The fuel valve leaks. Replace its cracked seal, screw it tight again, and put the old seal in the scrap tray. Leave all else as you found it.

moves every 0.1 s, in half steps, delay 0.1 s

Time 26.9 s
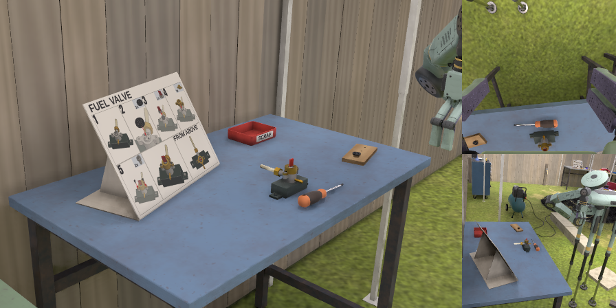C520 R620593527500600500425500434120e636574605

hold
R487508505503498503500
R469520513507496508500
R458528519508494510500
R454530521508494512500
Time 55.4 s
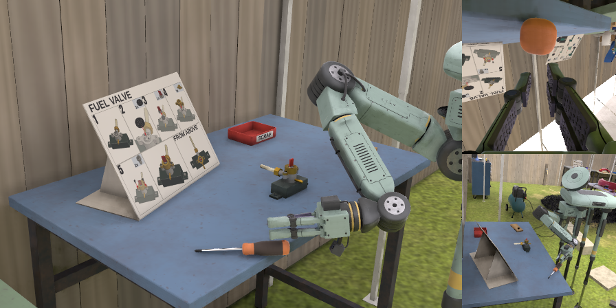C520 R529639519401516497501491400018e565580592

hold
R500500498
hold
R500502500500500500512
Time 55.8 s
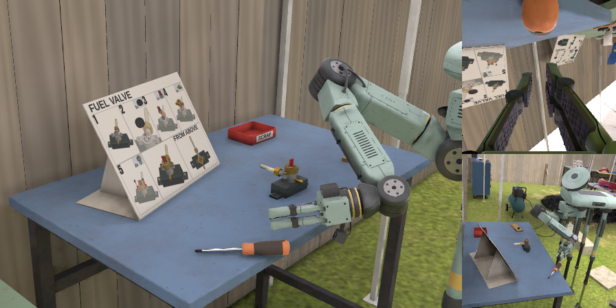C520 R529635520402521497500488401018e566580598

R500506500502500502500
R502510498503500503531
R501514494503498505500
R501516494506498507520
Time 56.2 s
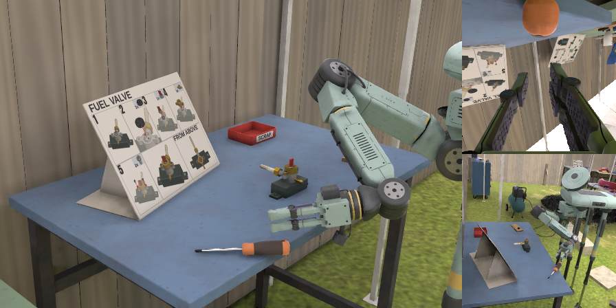C520 R530636519402520498500489401032e566581596

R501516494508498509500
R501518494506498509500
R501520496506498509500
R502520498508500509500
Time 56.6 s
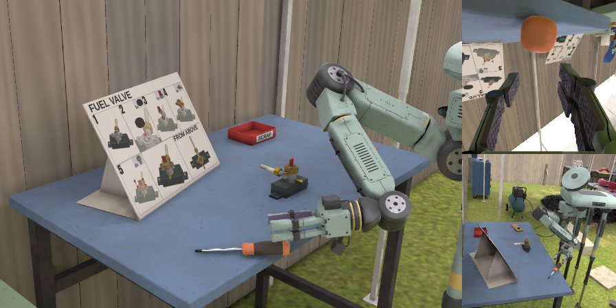C520 R530640518401514497503493400052e564583591

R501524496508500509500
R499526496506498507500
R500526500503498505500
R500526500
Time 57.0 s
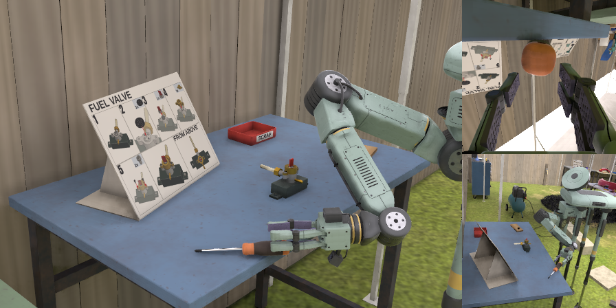C520 R530645517400508496504499400052e562586586

R500526498
R500526498502500500500
R500522500
R500516502
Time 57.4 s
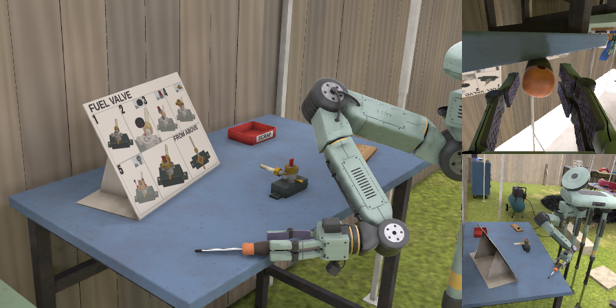C520 R530651517400506496504500400052e560590583

R500508500
R500502500
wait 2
R498500500500500500488
R496502501500500500460
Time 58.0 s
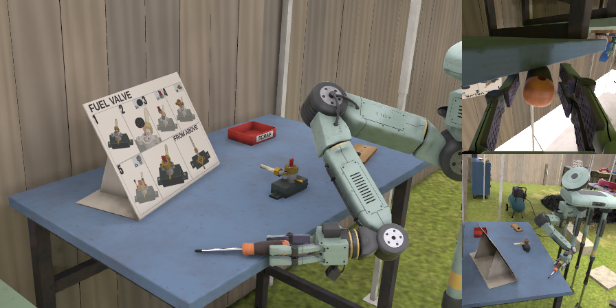C520 R530653517400506496504500400052e560592582

R496502501500500500460
R498502500500500500460
R500500500500500500460
hold
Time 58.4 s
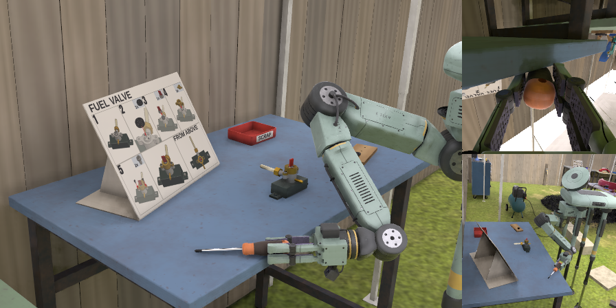C520 R529653517400506496504500400033e560592582

hold
hold
hold
hold
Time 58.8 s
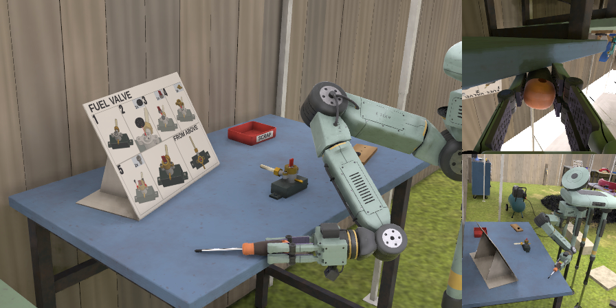C520 R529653517400506496504500400032e560592582

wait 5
R500498500
hold
R500496500
R500496500
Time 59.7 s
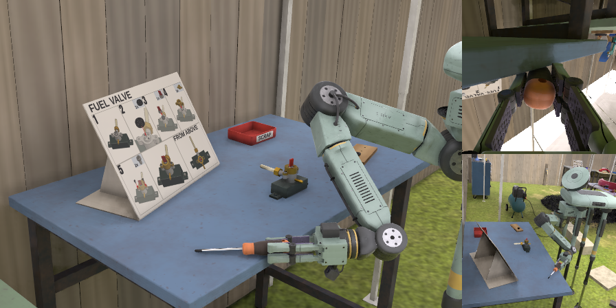C520 R529653517400507496504500400032e560592583

R500496500
R500496500
R500496500
R500496500
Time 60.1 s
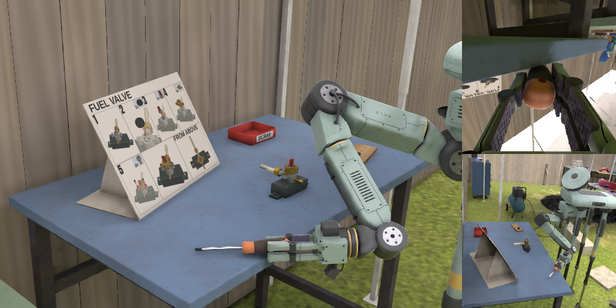C520 R529652517400507496504500400032e560591583

hold
hold
hold
R500496502
R498490502
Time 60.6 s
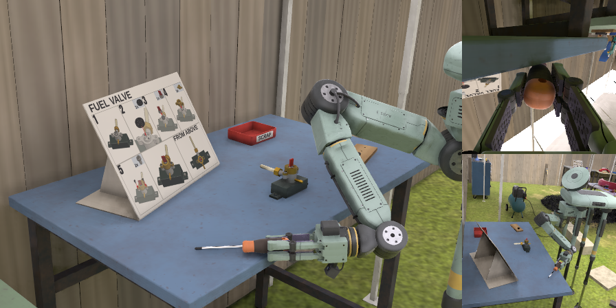C520 R529652517400507496504500400032e560591583

R498486502498500498500
R499482504497500497500
R497476507496500493500
R498470509494502491500
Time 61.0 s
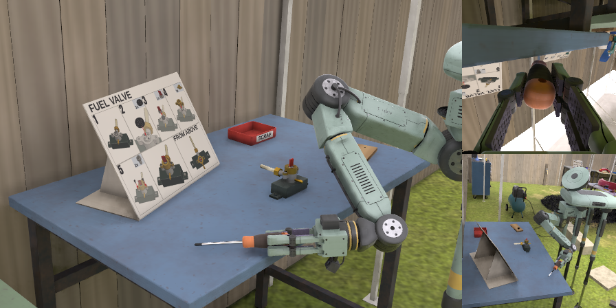C520 R529648518400509496504499400032e561588585

R498466509492502490500
R498464509489502488500
R499464513487502486500
R499464515487502486500e515492558
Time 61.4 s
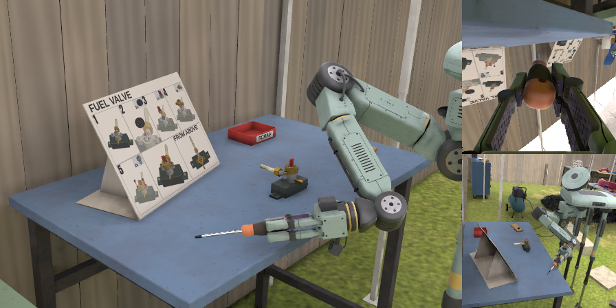C520 R528641520402518497502491400032e564582594

R499462516487502486500e512508565
R500460518486504484500e513508563
R500460518485504485500e518502555
R502460520485506485500e513514552
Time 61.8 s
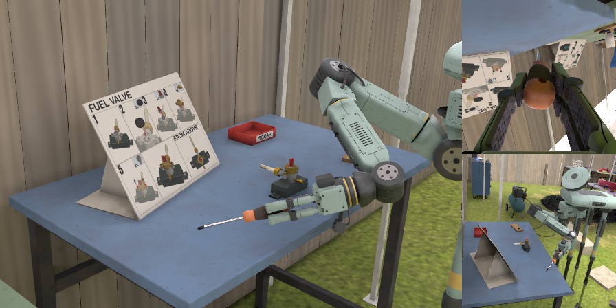C520 R528632524405529496498481402032e568582607

R503460522485506485500e507534554
R500460527482508483500e511530551
R500462529482508483500e516516546
R502460528482510481500
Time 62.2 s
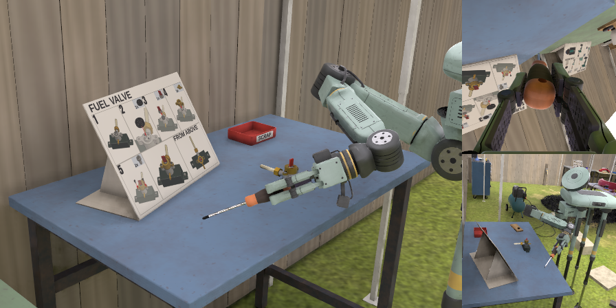C520 R529624529409541496490469406032e571587619

R504460530482512481500
R505460534482512481500
R506462538480512482500e526498535
R506464538480514482500e525494531
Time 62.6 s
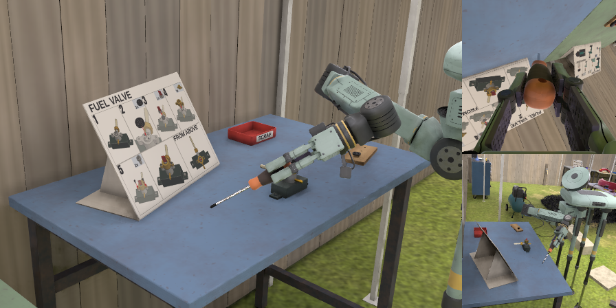C520 R530615536416554497477458412032e575589627

R506464538481516479500
R506466540481516479500
R505468542481516479500
R507468541481518479500
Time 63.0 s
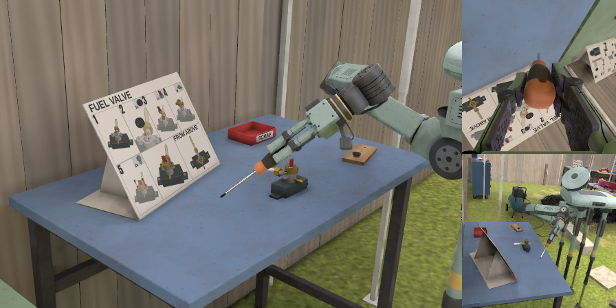C520 R532607545425566497460450423032e579589634

R509470543483520479500e523488520
R509472543484520481500e536472523
R507472543484522481500
R507474541486522481500
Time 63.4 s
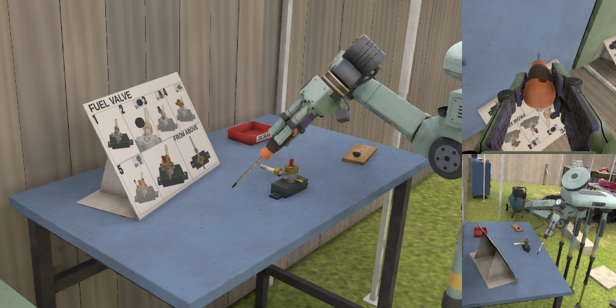C520 R534601555436577497441448438032e585587639

R507476543485522479500
R510478545485522479500e524486515
R510482545488524480500e526482515
R507482543488524482500
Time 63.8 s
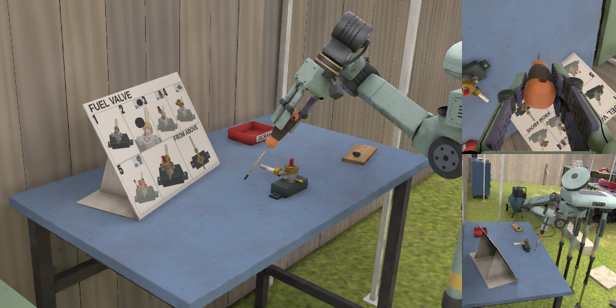C520 R536596564448586497424453455032e589585642

R505484544488524480500
R505488542490524482500e526480509
R507490541492526481500e537466509
R508490539492524483500e528474506
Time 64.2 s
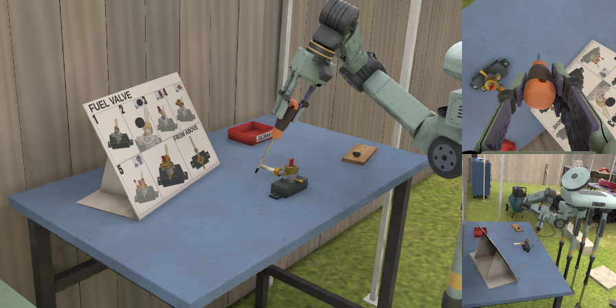C520 R537593574461592498411462474032e594582645

R506490540492524483500
R504494538494524483500
R504494536494524483500
R505494534495522485500
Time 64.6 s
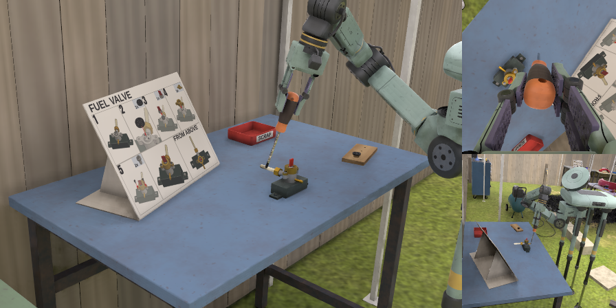C520 R539591582473596499404473493032e599578646

R505496532497522484500
R504500530499520486500
R504500528499520486500
R503498526497520488500
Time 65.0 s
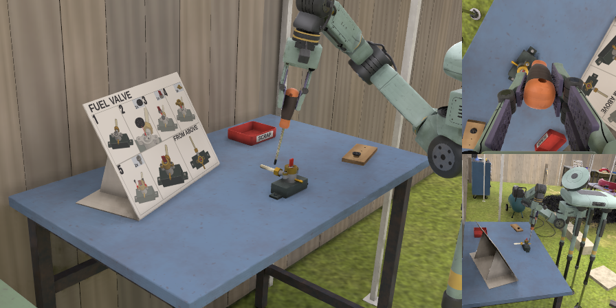C520 R540591589485599500402485509032e601577647

R503500524499518488500
R503502522499516488500
R502502520500516490500e508488498
R502500518500516492500e514484497
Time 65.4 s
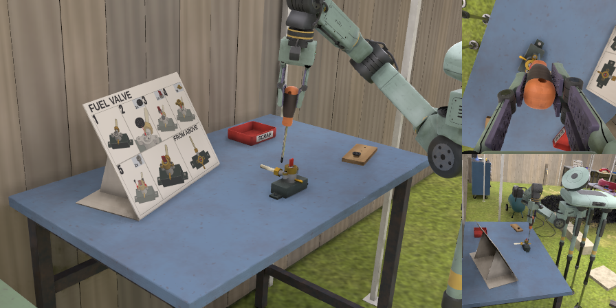C520 R540591594494600500403494523032e601576647

R501500516500512492500e511484496
R501502514501510494500e510488498
R500500508499506496500e506492499
hold
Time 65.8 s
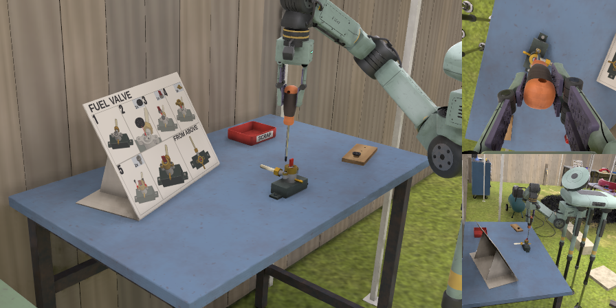C520 R541591597499600500405499532032e604573646

R500500500500500500500
hold
R500500500500502500500
R500504500500512500500
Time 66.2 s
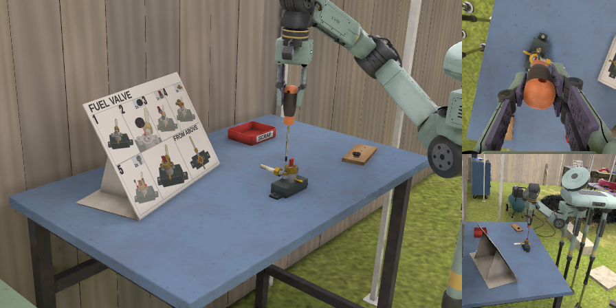C520 R541591598500600500405500532032e604572646

R500508500500528500500
R500506500500558500500
R500504500500586500500
R500502500500600500500e514484497
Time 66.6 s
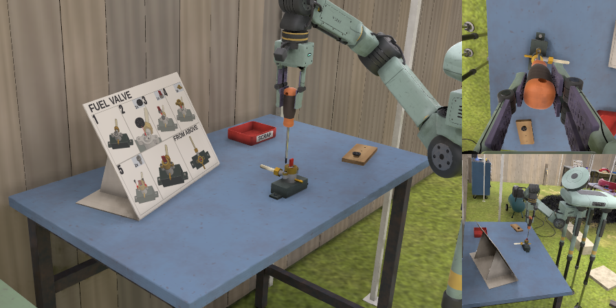C520 R541593598500600500421500561032e606570646

R500502500500602500500e502500502
R500502500498604500500e500504502
R500500500500602500500e500502502
R500500500500602500500e500502502
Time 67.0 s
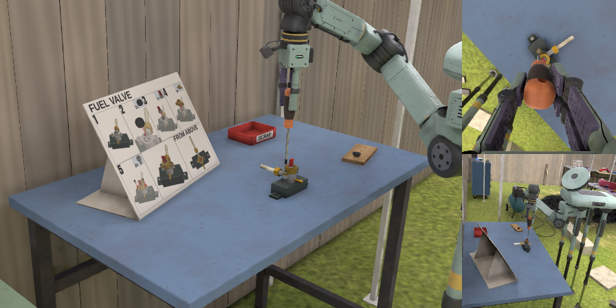C520 R541593598500600500487500599032e608568645

R500504500500602500500e502500502
R500504500500604500500e502502502
R502502500500604500500e500502502
R502502500500602500500e500500500
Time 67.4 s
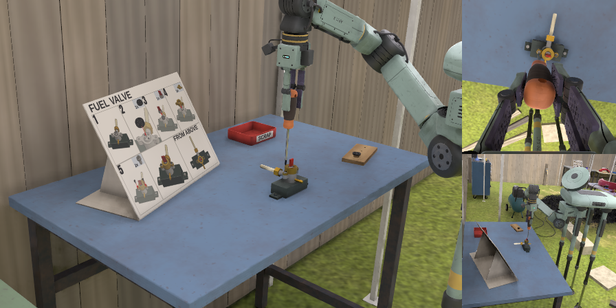C520 R541594597500600500560500580032e609568645

R500502500500602500500e500500500
R500500500500602500500e498502500
R500502500500602500500e504494499
R500502500500602500500e502496500
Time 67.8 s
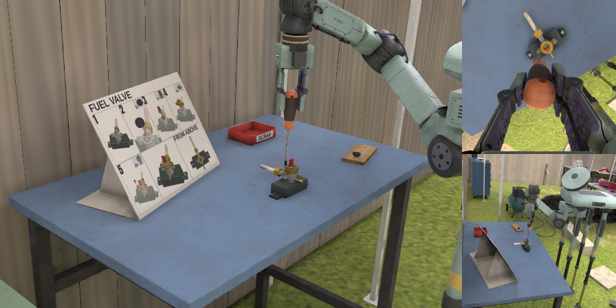C520 R541594597500600500599500515032e609569646

R502502500500598500500e507490496
R500506498500572500500
R500510498500544500500
R500508500500520500500e502500502
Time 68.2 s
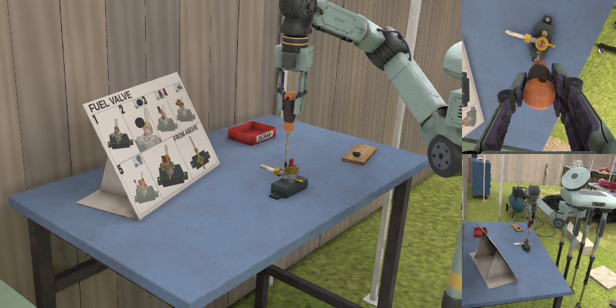C520 R541595597500600500589500455032e611566645

R500506500
R500504500
hold
hold
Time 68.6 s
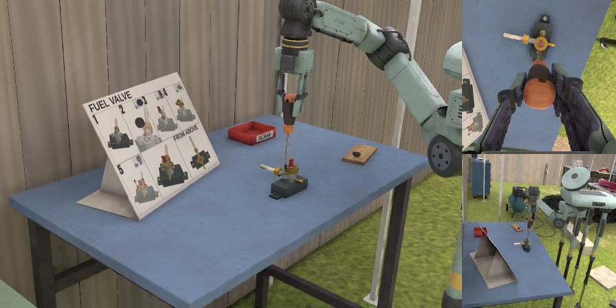C520 R541597597500600500586500450032e611566645

R500502500
hold
R500504500
R500504500
R500504500
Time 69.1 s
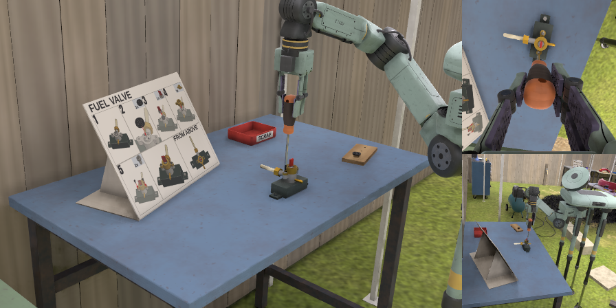C520 R541597597500600500587500450032e611566645

hold
R500502500
R500502500
R500502500
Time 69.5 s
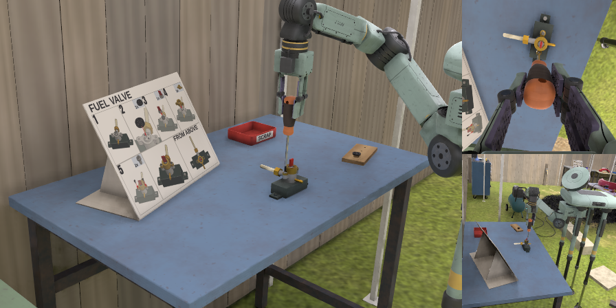C520 R541598597500600500587500450032e611567646

R500502500
hold
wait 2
R500502500
R500504500
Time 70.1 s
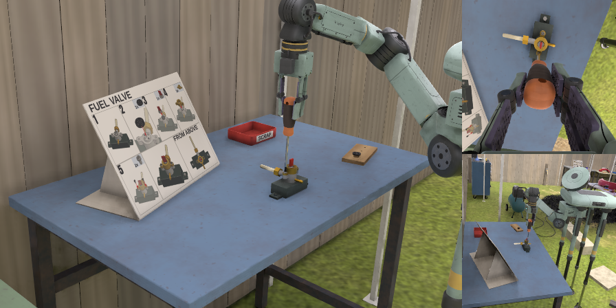C520 R541598597500600500587500450032e611567646

R500504502
hold
R500504500
hold
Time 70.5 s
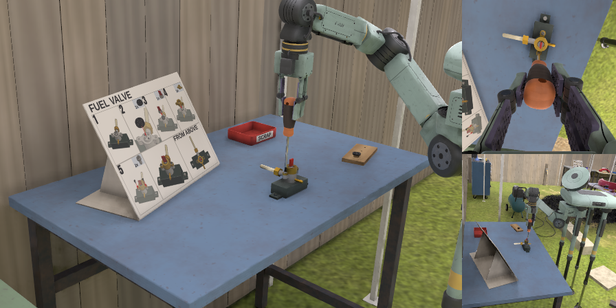C520 R541599597500600500587500450032e611567646

hold
R500506500
R500508500500498500500
R500508502500486500500
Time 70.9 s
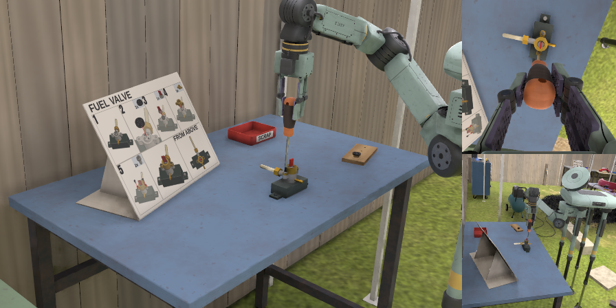C520 R541599597500600500587501450032e611567646

R500508502500472500500
R498508500500466500500
R498508500500466500500
R498508500500464500500
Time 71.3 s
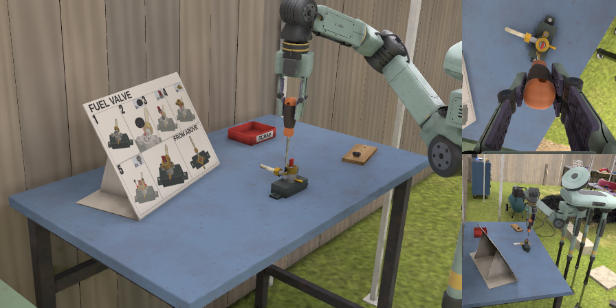C520 R541599597499600500595501468032e610569647

R498508500500464500500
R498508500500466500500e485524507
R500508500500466500500
R498508500500464500500
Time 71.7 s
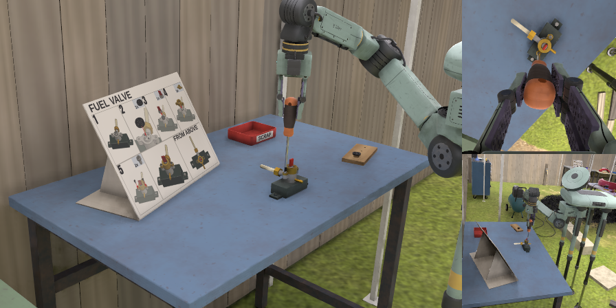C520 R541599597500600500600500493032e607572648

R498508500500464500500
R498508500500464500500
R500508500500466500500
R500508500500480500500
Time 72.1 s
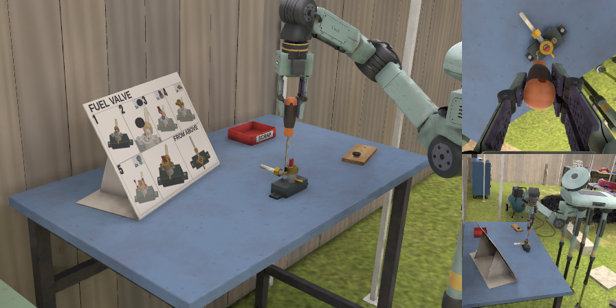C520 R541599597500600500598500519032e605575648

hold
hold
R498508500498470498500
R498506500500440498500e491516504
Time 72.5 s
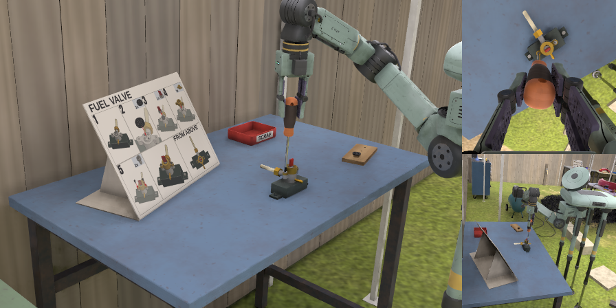C520 R541599597499600500596500527032e605576649

R498506500500430500500e497508503
R498504500500428500500e498506502
R498504500500420500500e500504502
R498504500500408500500
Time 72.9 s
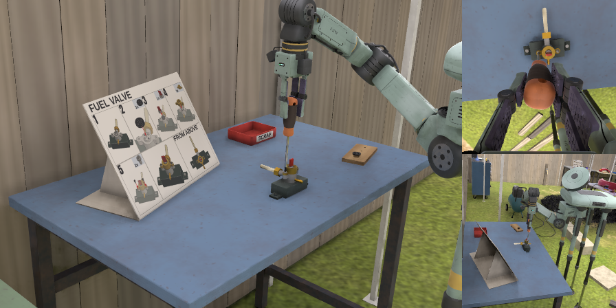C520 R541599597500600500569500573032e603578649

R500504500500404500500e491516504
R500504500500404500500e497506503
R500504500500404500500e500502502
R498504500500404500500e500504502
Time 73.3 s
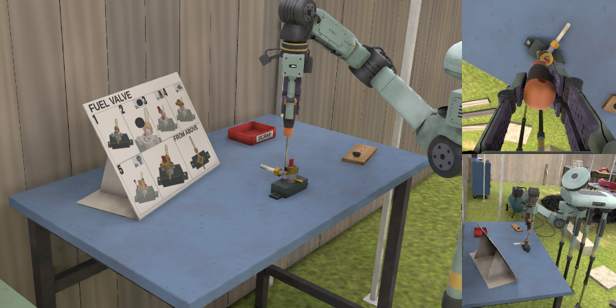C520 R541599597500600500505500600032e602580649

R498504500500404500500e500504502
R500504500500404500500e502502502
R500504500500404500500e502500502
R500504500500402500500e500502502
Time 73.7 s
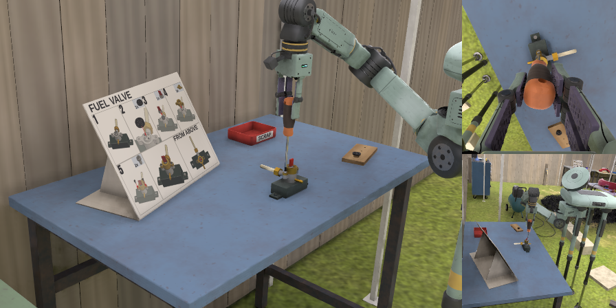C520 R541599597500600500437500578032e602580649

R500504500500404500500e500502502
R500504500500404500500e500502502
R500504500500406500500e500500500
R500504498500404500500e500502500
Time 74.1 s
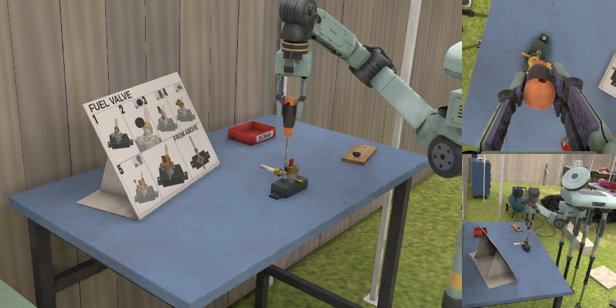C520 R541599597499600500401499517032e602580649

R500504498500404498500e500502500
R500504500500402498500e498502500
R500504500500402498500e500502502
R500504500500402500500e500502502
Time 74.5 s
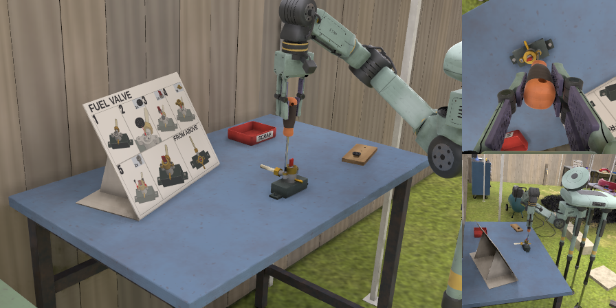C520 R541599597499600500415500448032e602580649

R500504500500404500500e500502502
R500504500500404498500e500502502
R500504500500402498500e500502502
R500504500500402500500e500504502
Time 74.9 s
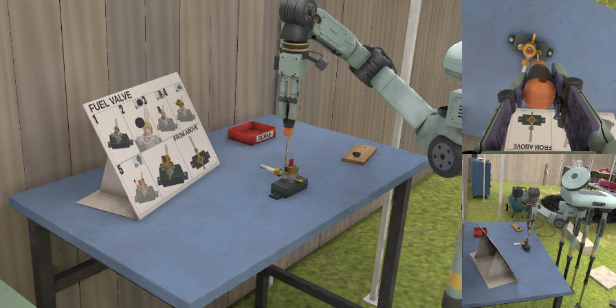C520 R541599597499600500470500404032e602580649

R500504500500404500500e502502502
R500504502500410500500e500500500
R500502500500432500500e500500500
R500502500500458500500
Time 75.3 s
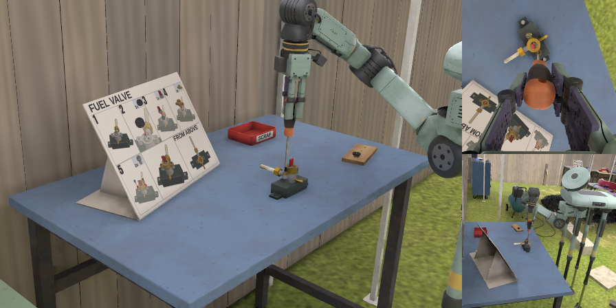C520 R541599597499600500537500407032e602580649

R500502500500480500500e500500500
hold
hold
R500500500500506500500
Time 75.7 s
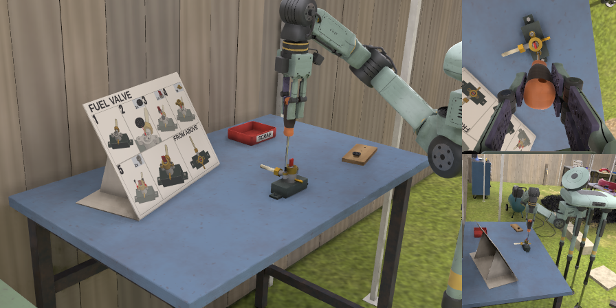C520 R541599597499600500549500413032e602580649

R500496500500510500500
R500494500
R500494500500502500500
R500494500
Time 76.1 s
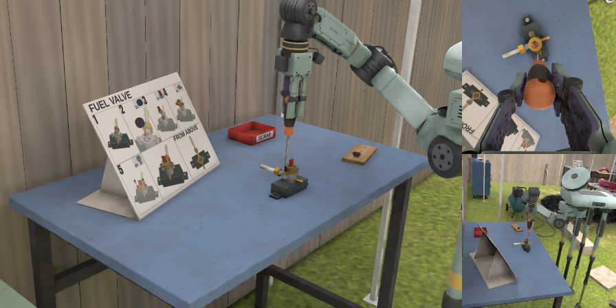C520 R541598597499600500545500411032e602579649

R500492500
hold
hold
hold
